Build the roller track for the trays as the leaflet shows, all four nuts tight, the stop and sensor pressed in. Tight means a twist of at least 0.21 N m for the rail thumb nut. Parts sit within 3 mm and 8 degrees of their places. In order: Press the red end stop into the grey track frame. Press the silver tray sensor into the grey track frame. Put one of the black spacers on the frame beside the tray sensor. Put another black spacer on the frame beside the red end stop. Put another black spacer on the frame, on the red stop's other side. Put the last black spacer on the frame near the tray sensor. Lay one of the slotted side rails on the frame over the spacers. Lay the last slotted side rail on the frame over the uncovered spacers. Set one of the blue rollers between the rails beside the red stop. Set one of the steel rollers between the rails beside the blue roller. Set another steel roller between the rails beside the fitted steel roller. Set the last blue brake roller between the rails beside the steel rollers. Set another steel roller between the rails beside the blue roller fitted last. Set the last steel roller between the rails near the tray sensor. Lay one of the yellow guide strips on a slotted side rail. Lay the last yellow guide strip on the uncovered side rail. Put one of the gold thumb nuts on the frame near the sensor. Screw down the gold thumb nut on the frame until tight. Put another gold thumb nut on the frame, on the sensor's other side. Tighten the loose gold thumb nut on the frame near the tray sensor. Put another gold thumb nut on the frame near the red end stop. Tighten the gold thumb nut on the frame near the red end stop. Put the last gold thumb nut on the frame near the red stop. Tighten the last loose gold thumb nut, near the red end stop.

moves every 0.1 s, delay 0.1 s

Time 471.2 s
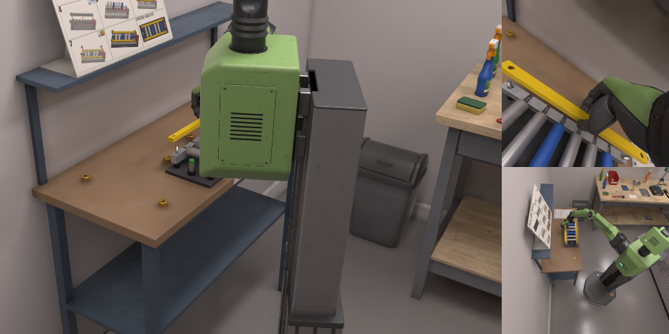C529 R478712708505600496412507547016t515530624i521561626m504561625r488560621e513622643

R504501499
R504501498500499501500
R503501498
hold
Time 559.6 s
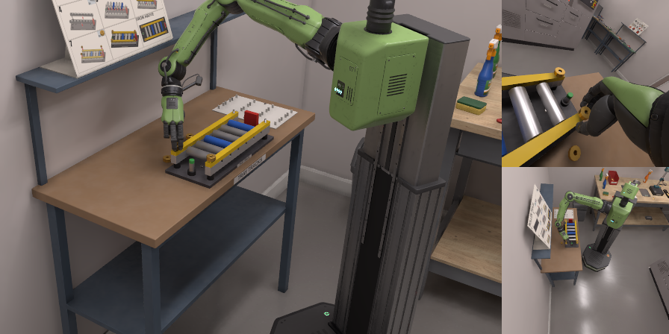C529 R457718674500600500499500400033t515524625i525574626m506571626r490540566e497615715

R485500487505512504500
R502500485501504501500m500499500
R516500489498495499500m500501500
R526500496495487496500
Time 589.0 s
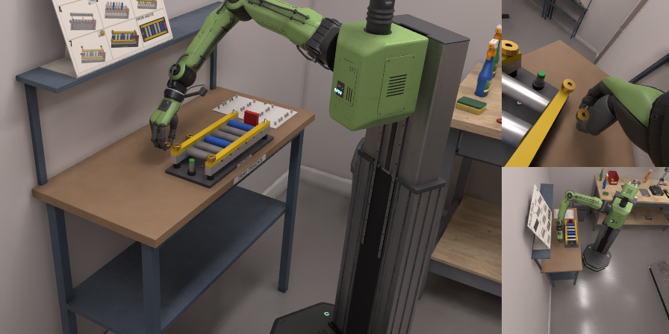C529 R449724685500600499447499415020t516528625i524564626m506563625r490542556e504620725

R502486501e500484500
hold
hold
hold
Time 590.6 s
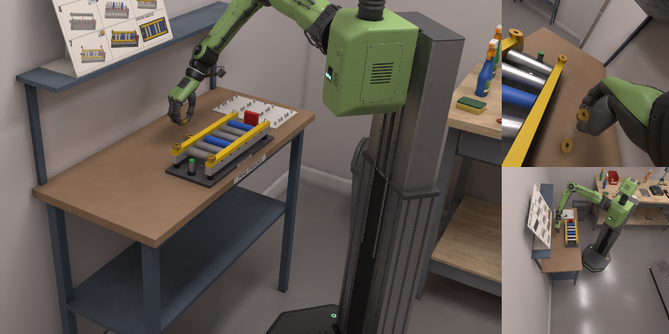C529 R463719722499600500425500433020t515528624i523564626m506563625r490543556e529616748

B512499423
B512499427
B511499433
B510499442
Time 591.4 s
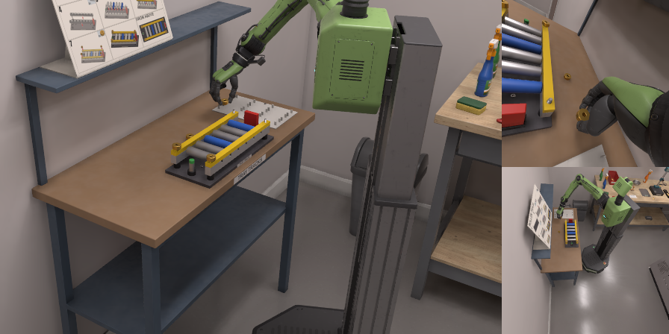C529 R494719761499600500407499463020t515528624i523564626m506563625r490543556e562616762

R499499498
hold
hold
hold
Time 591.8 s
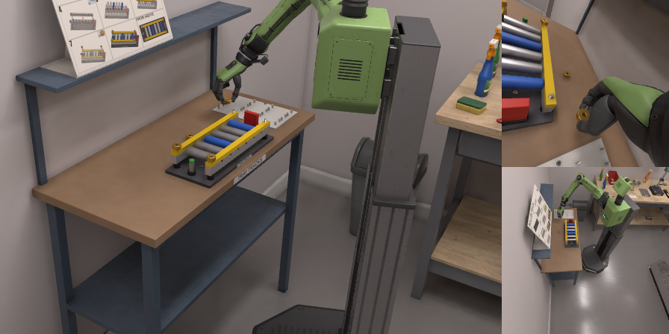C529 R494719761499600500407500464020t515528624i523564626m506563625r490543556e562616762

hold
R500499499500499500500
R499496495500495500500
R498493490500489501500
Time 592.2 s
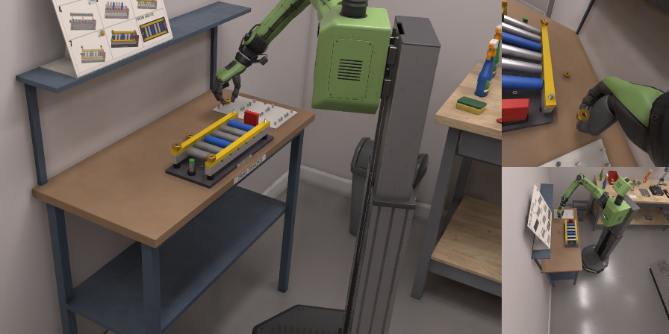C529 R494719761499600500407500462020t515528624i523564626m506563625r490543556e561615762

R498490485499485501500t501509498m501497500
R499488483498482501500
R500488484498481501500
R502489485499481501500
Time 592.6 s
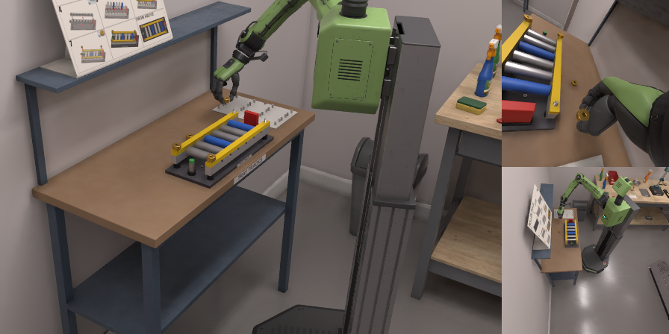C529 R493715755498600498419497442021t515527624i523564626m507563626r490543556e557612761

R504491487498481500500
R506492488498481500500
R508495491498483500500
R508498493499485500500
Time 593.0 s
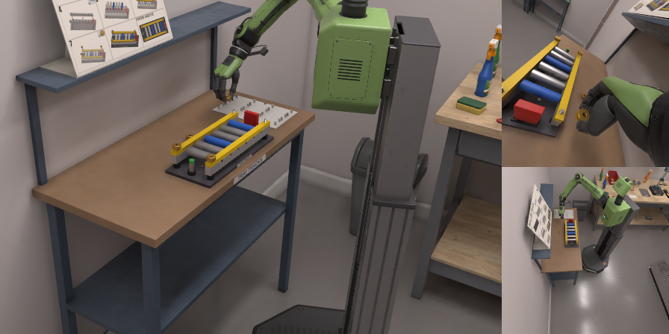C529 R494711749498600496438495422021t515527624i523564626m507563626r490543556e553610759

R507502495501489500500
R505504496502492500500
R503506497502496500500
R502506498502500500500
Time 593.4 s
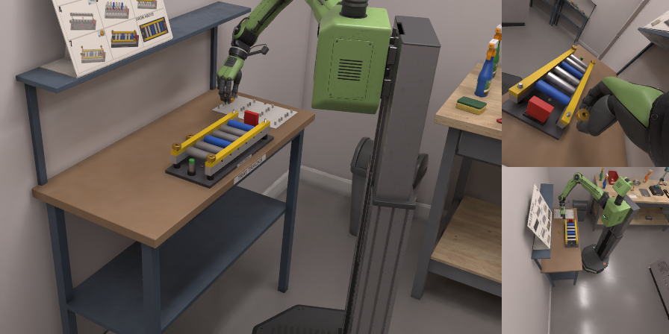C529 R497712747499600497451496413021t515527624i523564626m507563626r490543556e550610759

R501504499502501500500
R500501500
hold
hold
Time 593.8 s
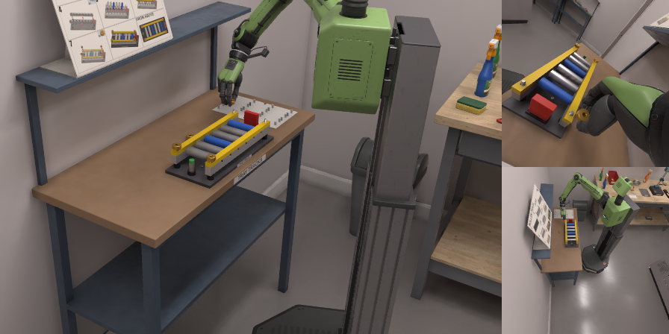C529 R497714747499600499450498413021t515527624i523564626m507563626r490543556e550610758

hold
R505502495497503500500
R509505490495506500500
R508507491497507500500
R504508494500506500500
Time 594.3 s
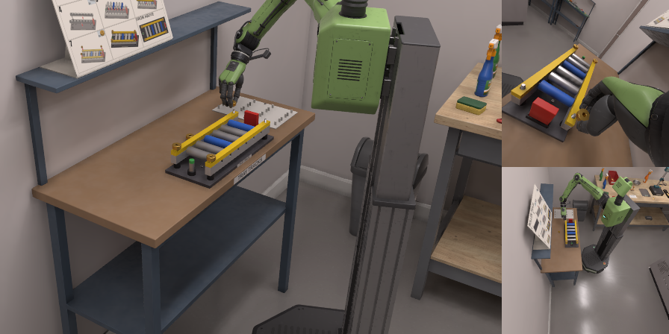C529 R499715744498600494446494416021t515527624i523564626m507563626r490543556e554612760

R502508497502504501500
R500507498503503501500
R500505499
R500503499502502500500
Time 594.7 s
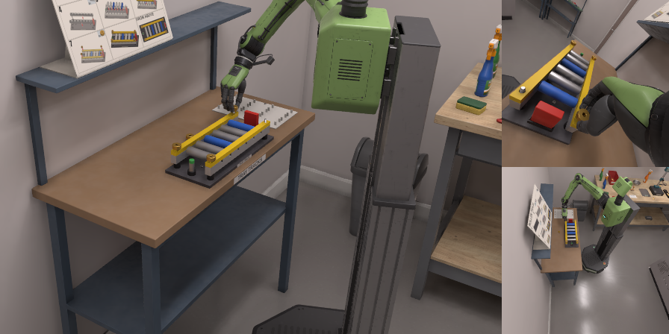C529 R500718743497600498441496420021t515527624i523564626m507563626r490543556e555613760

R500502500
hold
hold
Rt501507499i499495499
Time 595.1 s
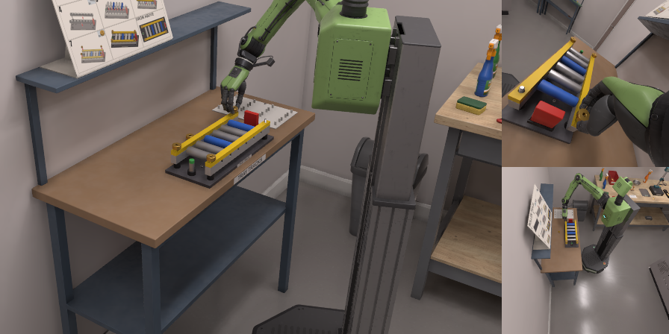C529 R500719743497600499440497420022t515526625i524564626m507563626r490543556e555613760

Rt500502500i500498500m500499500
Rt500499500i500501500m500501500
Rt500498500i500502500m500502500
Rt500497500i500504500m500504500
Rt500496500i500504500m500505500
Rt500495500i500507500m500509500r500498504
Rt500497500r500497506
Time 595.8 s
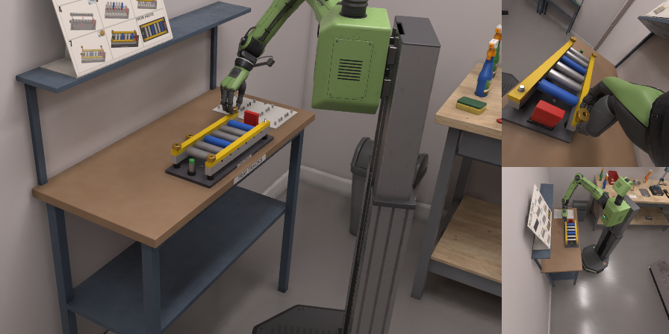C529 R500719743497600499439498420030t515523625i524569626m507568626r490543556e555613760

Rr500498507
Rr500499505
Rr500500504
hold
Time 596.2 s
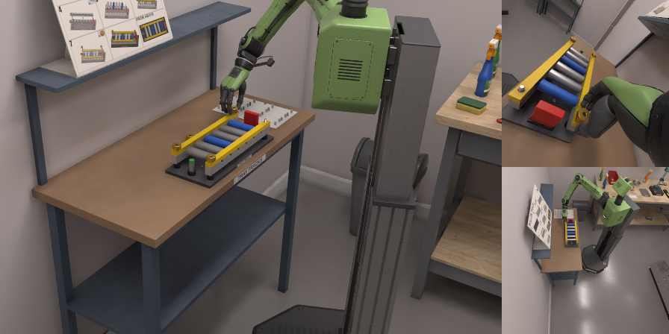C529 R500719743497600499439498420038t515520625i524573626m507574626r490540564e555613760

hold
hold
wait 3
R500499499500496500500
R501498499501493499500
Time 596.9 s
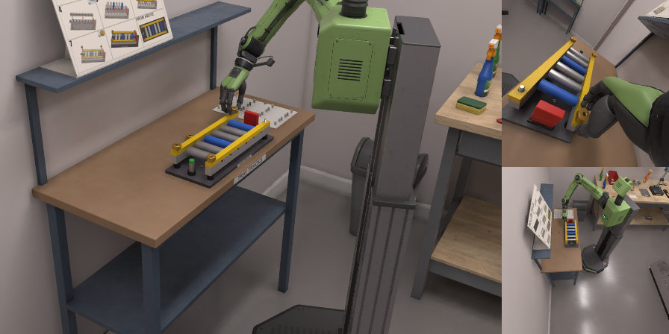C529 R500719743497600499441497419038t515520625i524573626m507574626r490540566e555613760

R501498498501492498500
R500498498501492498500
hold
R500499500500498500500
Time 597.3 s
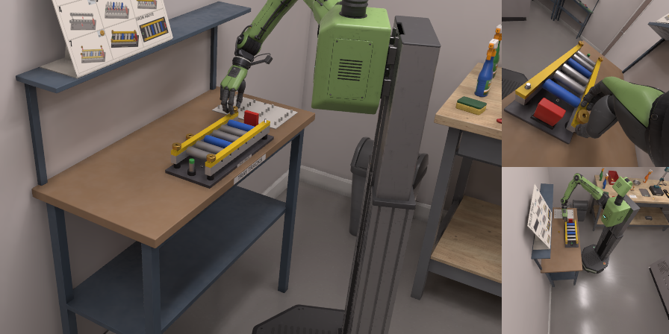C529 R500718743500600500450500414038t515520625i524573626m507574626r490540566e550611759

hold
hold
hold
R500501499
hold
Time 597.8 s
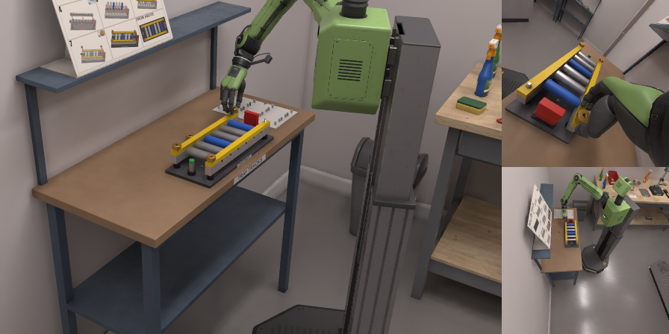C529 R500718743499600500450499413038t515520625i524573626m507574626r490540566e550611759

R500501500
hold
hold
hold
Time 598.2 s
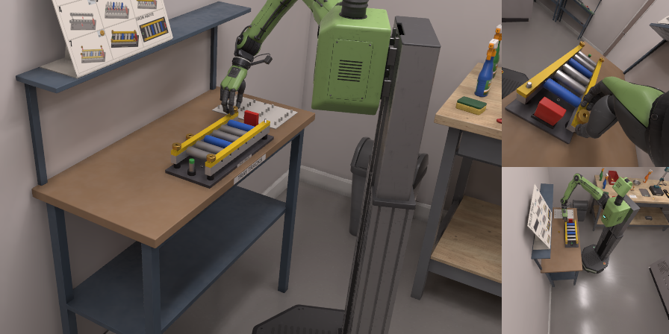C529 R500718743499600500450499413038t515520625i524573626m507574626r490540566e550612759

R492499502503505500500
R485499505506510500500t500504500i500496500m499496500
R485499506507510500500t501505499i500496499m499497499
R488499503505507500500t500503500m500496500
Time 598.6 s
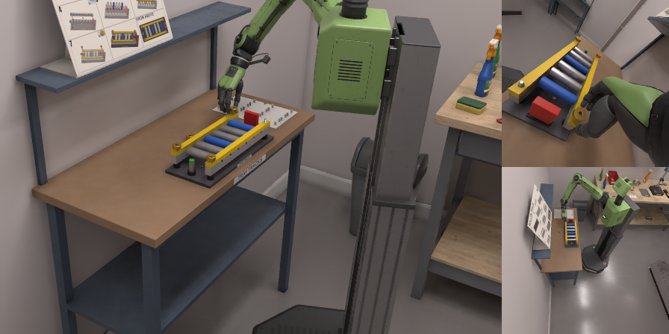C529 R497718745500600505442504418034t515522625i524571626m506572626r490540566e549610758

R496500495502502500500t500503499i500497499m500498499
R506501486498497500500t500500501i500500501m500499500
R516501484494491500500t500503499i500499500m500498499
R523501487490486499500t501499500i500501500m500500501
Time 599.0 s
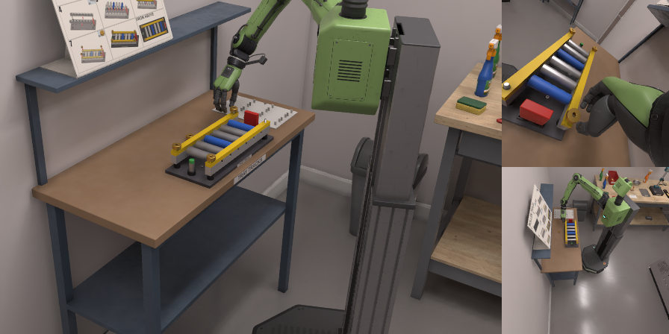C529 R496718742500600506442505419030t512523624i524569625m506569625r490540566e549610758

R526501494489485497500t507502500
R523500500491488497500t509506500m500501500
R510499509497495499500t506506500
R498500515501502500500t501502500
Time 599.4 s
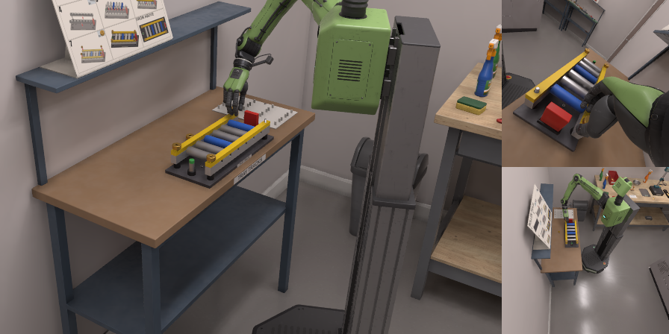C529 R505718740502600494458495409030t515524624i524569625m506569625r490540566e550612759

R486500516506509501500t499500500
R478500513509513502500m500499500
R475499506510515502500m499494499
R478499499509513501500i499495500
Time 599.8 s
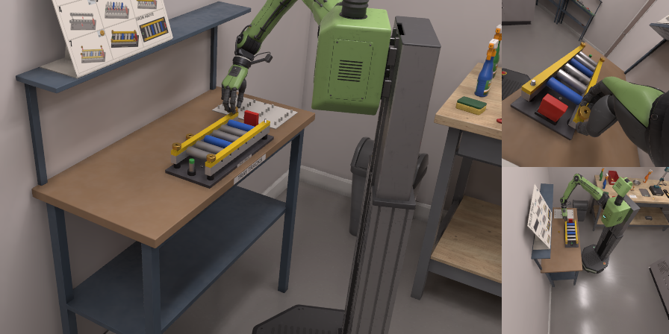C529 R499718746500600502446502416032t515525624i525574626m506571625r490540566e549611758

R490500490m500499500
R503500483499498501500i500499500
R515500483494491500500m500501500
R524501487490486499500
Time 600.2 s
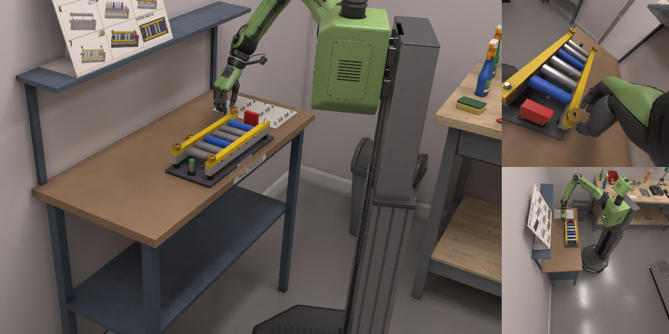C529 R496718742500600506442505418031t512522624i524569625m506569625r490540566e548610758

R526501494490485498500t506504500
R522500501492488497500t509508500
R510499509497495499500
R498500515501502500500t501501500
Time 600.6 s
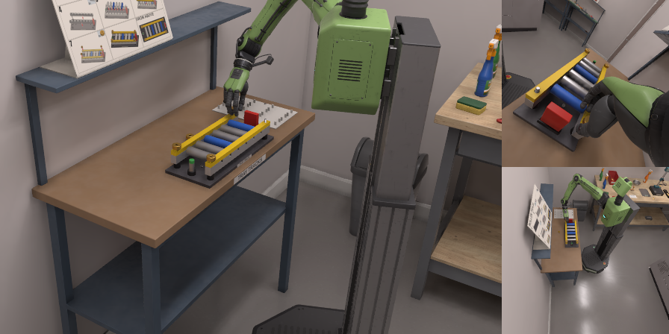C529 R505719740502600494458495409029t516524624i524569625m506570625r490540566e550613759

R486500516506509501500t499500500
R478499513509514502500t499499500
R475499506510515502500m500494499
R478499499509513501500
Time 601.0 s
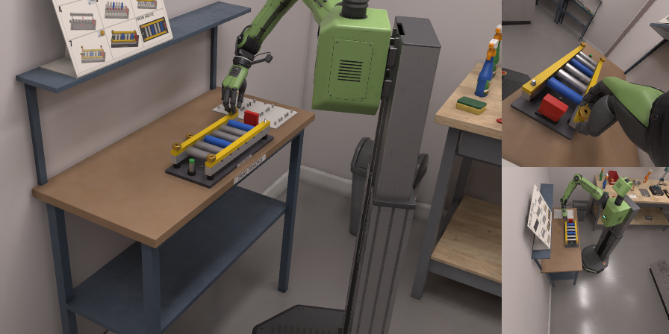C529 R499718746500600502446502416032t515525624i525573626m506571625r490540566e550611758

R489500490504506500500m500499500
R503500484499498500500
R516501483494490500500
R524501487490486499500
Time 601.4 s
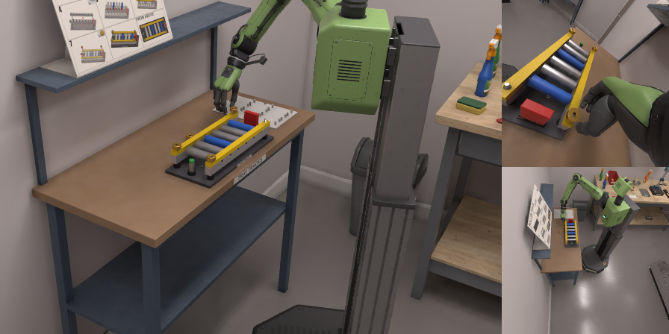C529 R496718742500600506442505418031t512522624i524569625m506569625r490540566e548610758

R525501494490486498500
R521500500492489498500t508508500
R510499509
R499500515501502500500t500501500
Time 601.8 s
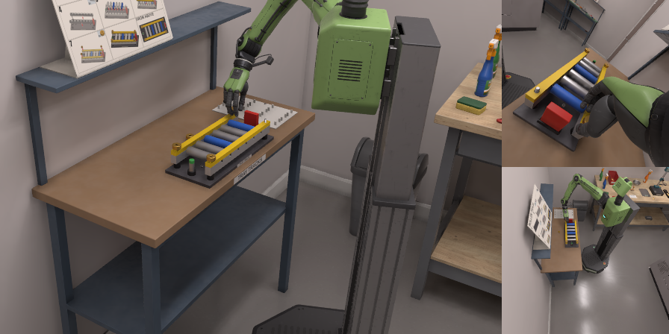C529 R505719740502600494458495409029t516524624i524569625m506569625r490540566e550613759

R486500516506509501500
R477499513509513502500
R475499506510514502500
R478499499509513501500m500497499
